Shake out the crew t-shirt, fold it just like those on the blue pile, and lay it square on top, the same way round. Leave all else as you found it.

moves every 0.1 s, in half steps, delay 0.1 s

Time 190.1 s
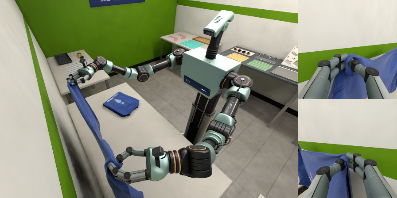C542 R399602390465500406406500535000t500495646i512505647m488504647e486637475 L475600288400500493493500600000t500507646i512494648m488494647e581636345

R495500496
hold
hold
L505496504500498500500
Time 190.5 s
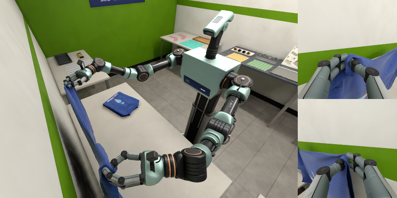C542 R398603389464500407407500536000t500495646i512505647m488504647e486636475 L474600287400500493493500600000t500507646i512494648m488494647e581635345

L503498502
hold
E500508
E500530
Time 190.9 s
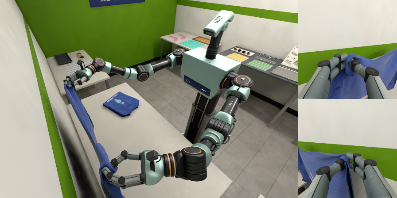C542 R398603389464500407407500536000t500495646i512505647m488504647e486636474 L473600287400500492492500600000t500507646i512494648m488494647e580635345

R505496504 E500555
E500569
E500561
hold
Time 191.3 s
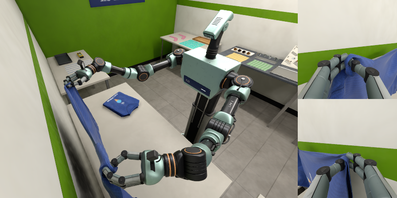C542 R398603389464500407407500536000t500495646i512505647m488504647e486636474 L474600287400500492492500600000t500507646i512494648m488494647e580635345

hold
hold
hold
hold
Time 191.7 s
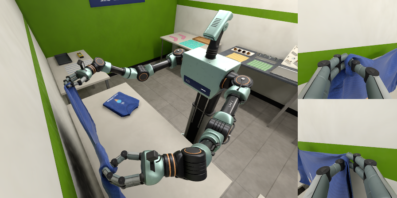C542 R398603389464500407407500536000t500495646i512505647m488504647e486636474 L473600287400500492492500600000t500507646i512494648m488494647e580635345

hold
hold
hold
hold
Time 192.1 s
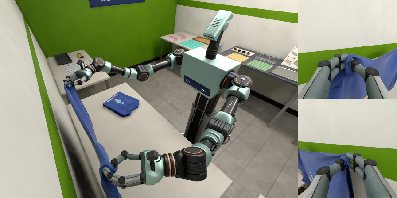C542 R398603389464500407407500536000t500495646i512505647m488504647e486636474 L473600287400500492492500600000t500507646i512494648m488494647e580635345

R506520505503500500500 L506520505498500499500
R510544507 L510542507500500497500
R510558507504500498500 L510558507501500496500
R510556507504500498500 L510554507500500497500
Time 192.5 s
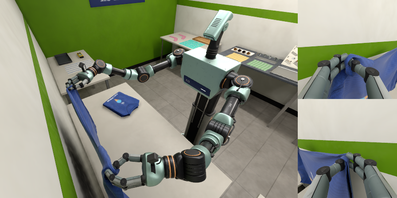C542 R399609390464501407407500536000t500495646i512505647m488504647e486639475 L474606288400502492492500600000t500507646i512494648m488494647e581638346

R510552507506500499500 L510554507500500497500
R511554508506500499500 L511552508501500496500
R519550514507498498500 L519550514499502494500
R526548519507498498500 L527546520499504492500
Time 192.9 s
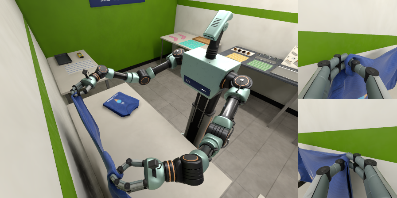C542 R400621391464505407407500536000t500495646i512505647m488504647e488646477 L476618289400505492492500600000t500507646i512494648m488494647e584646347

R529544522507496498500 L532544524499504492500
R530544523507496498500 L534544525500504493500
R530544523510496497500 L534548525502506491500
R530546523510496497500 L532546524502506491500
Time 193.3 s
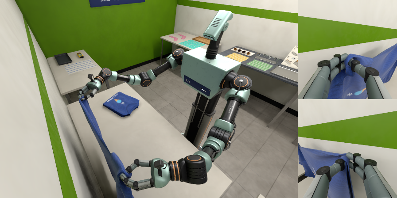C542 R405630395466511407406499534000t500495646i512505647m488504647e491654482 L481628293401511495495501600000t500507646i512494648m488494647e590655348

R529544522508496496500 L530544523500504493500
R529548522508494496500 L532546524500504493500
R528546523507494498500 L532544524499504492500
R528546523508496499500 L532544524499506492500
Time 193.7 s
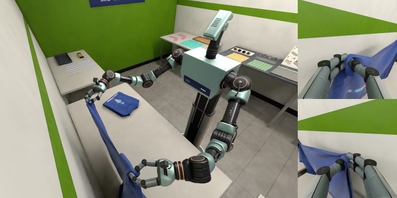C542 R411642399470518406405500530000t500495646i512505648m488504647e494663489 L488639298402517498498501600000t500507646i512494648m488494647e598663350

R529546522508496499500 L532546524500506493500
R529544522507496498500 L530544523500504493500
R529546522508496496500 L532548521500504490500
R529544522508496496500 L532544524500504490500
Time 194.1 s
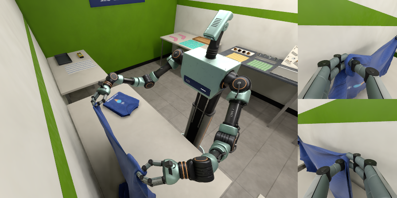C542 R417652403473524407404500528000t500495646i512505648m488504646e498668494 L494649303403523501501501600000t500507646i512494648m488494647e605669351

R530538523508494499500 L534540525500506493500
R532536524508494499500 L535536526499506494500
R532532527506496499500 L537534528499506494500
R534532525506496499500 L538530529500504493500
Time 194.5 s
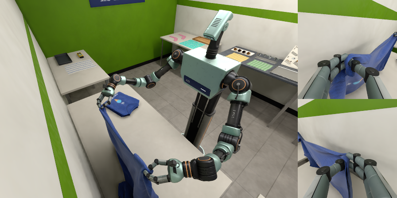C542 R422659407476529407403499525000t500495646i512505648m488504646e500671499 L500657307404528504504501600000t500507646i512494648m488494647e611672352

R535532526507496498500 L538532529500504493500
R535532526507494498500 L538534529499504494500
R532532527506494499500 L538534526499506494500
R532534527507494500500 L537534528499506492500
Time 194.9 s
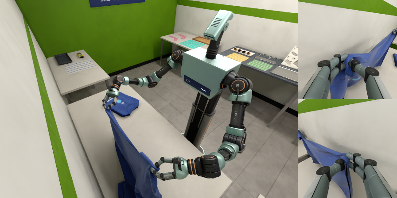C542 R429666412479533408402500522000t500495646i512505648m488504646e504675505 L507664313405532506507501600000t500507646i512494648m488494647e620676354

R534532525508496499500 L537532528499504492500
R534532525507496498500 L537532528499504494500
R532532527507496498500 L538532526499506494500
R532532527506496499500 L537532528499506494500
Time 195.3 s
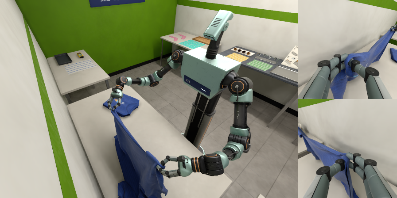C542 R435674417482537409402499519000t500495646i512505648m488504646e508678512 L515671318407537509510501599000t500507646i512494648m488494647e629678355

R534532525506494499500 L537532528500504493500
R534534525506494499500 L537532528500504493500
R532532524508496499500 L537532528499506494500
R534534525508496499500 L538534529499506494500
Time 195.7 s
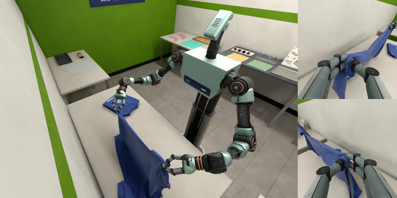C542 R443682423486542410401499516000t500495646i512505648m488504646e513679521 L523679324410542512514501599000t500507646i512494648m488494647e640679357

R534530525506496499500 L538532526498504493500
R534532525506494499500 L537532528498504493500
R532532527507494498500 L537532528499504494500
R532534527507496498500 L537534528500506493500
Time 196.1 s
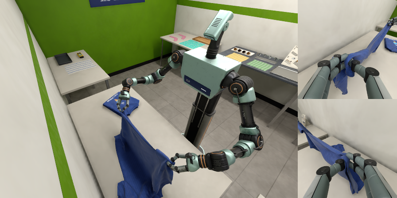C542 R448688427488546412401499513000t500495646i512505648m488504646e515680526 L529686329412545514516501599000t500507646i512494648m488494647e647678358

R534534525508496499500 L537534528500506493500
R530530523507496500500 L534530525499504494500
R521518516 L522520517
R510506507 L510506507500502497500
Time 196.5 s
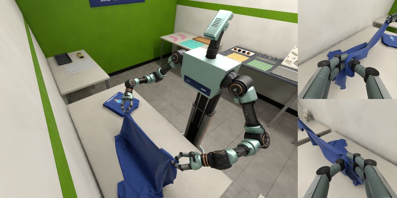C542 R455695431491550414400499510000t500495646i512505648m488504646e519680532 L536693334414549516519501598000t500507646i512494648m488494647e655676360

hold
hold
L502498501
hold
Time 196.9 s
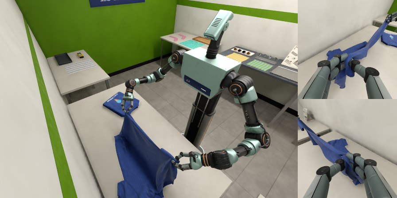C542 R455695431491550414400500510000t500495646i512505648m488504646e520680533 L536693334415550517520500598000t500507646i512494648m488494647e656676360

hold
hold
hold
hold
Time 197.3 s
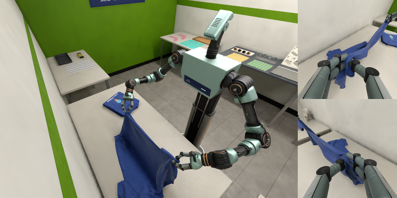C542 R455695432491550414400500510000t500495646i512505648m488504646e520680533 L536693334415550517520500598000t500507646i512494648m488494647e656676360

hold
hold
hold
hold
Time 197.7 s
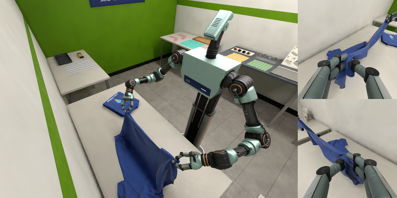C542 R455695431491550414400500510000t500495646i512505648m488504646e520680533 L536693334415550517520500598000t500507646i512494648m488494647e656676360

hold
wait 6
R504510511503498500500 L511510516
R506520519506498499500 L518522529500500497500
R508526526506498499500 L522530537499500494500
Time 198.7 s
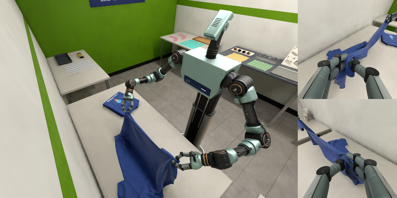C542 R455696432492550414400500509000t500495646i512505648m488504646e520680533 L537694335415550517520500598000t500507646i512494648m488494647e657676360

R508524526506498499500 L521530538498500493500
R506526525506496499500 L521530538499500494500
R506524522507496500500 L521530538499500494500
R508526523508498499500 L521530538500500493500
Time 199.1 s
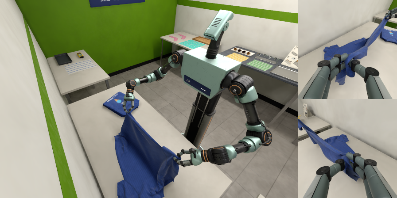C542 R456701437494554416400500508000t500495646i512505648m488504646e521678537 L541700342417554516520500598000t500507646i512494648m488494647e662677365

R508524523508498499500 L520530537500500493500
R508522526506498499500 L520524537499500494500
R507520528506498499500 L518522539499502494500
R506518529506500499500 L516520539499502494500
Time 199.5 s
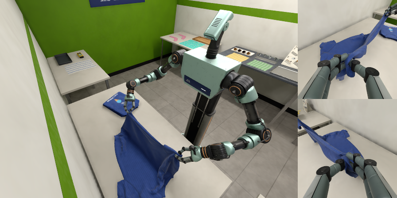C542 R458708442496558419400501506000t500495646i512505648m488504646e522677540 L545707350420558516519500598000t500507646i512494648m488494647e666679372

R504516531507500500500 L516520539498502493500
R506518529 L514520541498502493500
R506518529504500501500 L516520539
R506518529506500499500 L516520539499502494500
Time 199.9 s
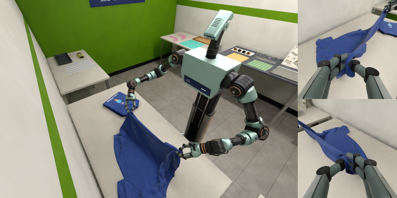C542 R458711447496561421400500505000t500495646i512505648m488504646e523675544 L548712357423561516521500598000t500507646i512494648m488494647e667681378

R506516529507500500500 L516520539499502494500
R507518530507500500500 L516520542499502494500
R506518529506500499500 L516520539499502494500
R506518529506500499500 L517520540499502494500
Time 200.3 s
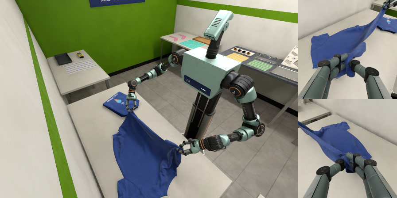C542 R459716454496565424400500506000t500495646i512505648m488504646e523672549 L551717366425564517522500598000t500507646i512494648m488494647e668684389

R506518529507500500500 L517520538499502494500
R511518528507498500500 L520522537498504493500
R517520528507498500500 L522522534498504493500
R521522526507496500500 L525522534499504494500
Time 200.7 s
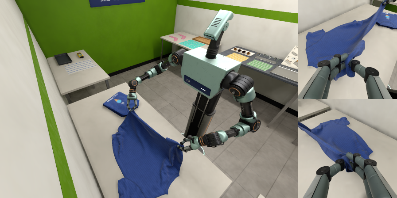C542 R460720459496568426400500505000t500495646i512505648m488504646e524670551 L554721373428567517523500597000t500507646i512494648m488494647e668685396

R522522527507496500500 L526522532499504494500
R521520528507496500500 L526522532498506493500
R520520527507496500500 L525522534498506493500
R520522527506496499500 L526524535499504494500
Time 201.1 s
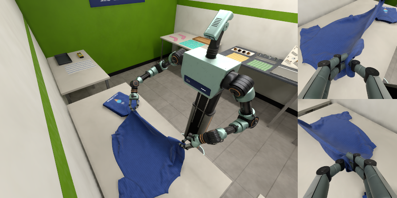C542 R465725465498571430400500502000t500495646i512505648m488504646e526667556 L559726381432571519527500596000t500507646i512494648m488494647e670685406

R520522527506496499500 L525522534499504494500
R521522526507496500500 L526522532498504493500
R521522526507496500500 L525522534498504493500
R521522526507496500500 L525524534499504494500
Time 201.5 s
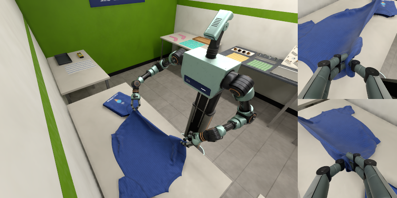C542 R468730470500574433400500500000t500496646i512505648m488504646e527665558 L564731387436574519529500596000t500507646i512494648m488494647e671684416

R519520524507496500500 L524520531499504494500
R514510515 L516512519
R505502506
hold
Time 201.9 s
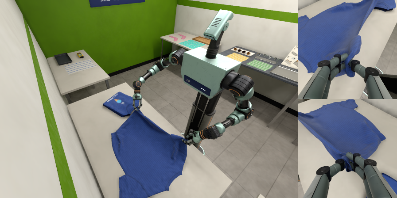C542 R471734475502577436400500497000t500495646i512505648m488504646e528663560 L568735393438576520531500595000t500507646i512494648m488494647e671683422

R501498498
hold
hold
L501500498
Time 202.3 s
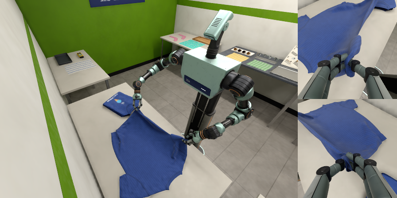C542 R471734474502577436400500497000t500495646i512505648m488504646e528663560 L568735393438576520531500595000t500507646i512494648m488494647e671683422

R501498498
hold
hold
hold
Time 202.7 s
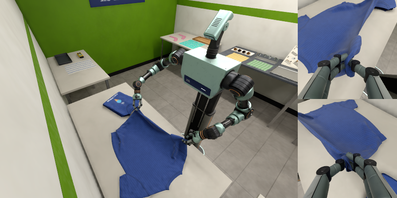C542 R471734474502577436400500497000t500495646i512505648m488504646e528664560 L567735392438576520531500595000t500507646i512494648m488494647e671683422

hold
E500506
E500523
E500543
E500550
E500538
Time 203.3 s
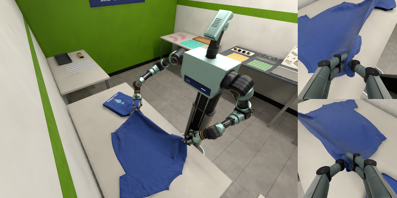C542 R471734474502577436400500497000t500495646i512505648m488504646e528664560 L567735392438576520531500595000t500507646i512494648m488494647e671683422

hold
hold
hold
hold
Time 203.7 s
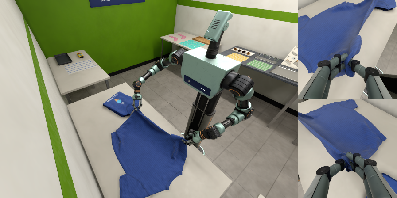C542 R471734474502577436400500497000t500495646i512505648m488504646e528664560 L567735392438576520531500595000t500507646i512494648m488494647e671683422

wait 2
R512510507500498500500 L508506503498502499500
R521522516 L514514508
R527528520503498500500 L519518512500502497500
R527526520 L518518513
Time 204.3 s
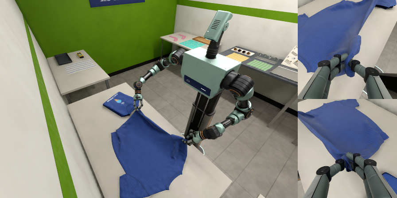C542 R474738477503577436400500496000t500495646i512505648m488504646e530664561 L569737394439577520532500595000t500507646i512494648m488494647e672682423

R527528520502498501500 L518518513500502500500
R526528519502498501500 L517518510498504499500
R526528519502496501500 L518518509
R526528519 L517518510500502497500
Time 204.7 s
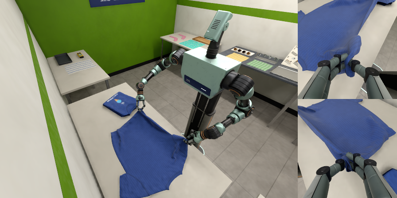C542 R479744481503578437400500495000t500496646i512505648m488504646e534664562 L573741396441578521534501594000t500507646i512494648m488494647e673681425

R524528521503498500500 L519518512501502498500
R524528521503498500500 L517518510
R526528519 L517518510498502499500
R528528519502498501500 L516518512498504499500
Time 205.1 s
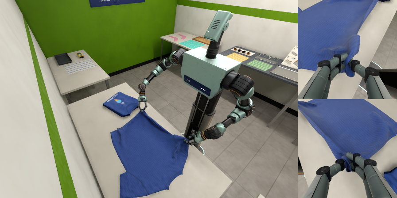C542 R484749484504578438400500493000t500496646i512505648m488504646e536665562 L575745398441578522535500594000t500507646i512494648m488494647e675679426

R526528519 L516518512500504497500
R524526518503498500500 L516518509
R516516512501498498500 L511510506
hold
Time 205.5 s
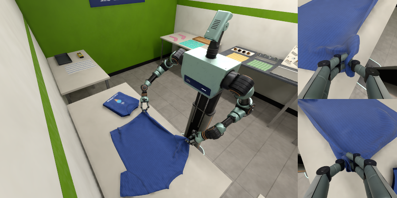C542 R489755488505579439400500492000t500496646i512505648m488504646e541666563 L579749401443579522537500593000t500507646i512494648m488494647e675678429

hold
hold
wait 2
R498498499
hold
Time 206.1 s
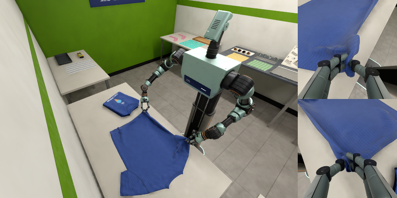C542 R489755488505579438400500492000t500496646i512505648m488504646e541666562 L579749401443579523537500593000t500507646i512494648m488494647e675678429

hold
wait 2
B497500500
B486500500
B470499500
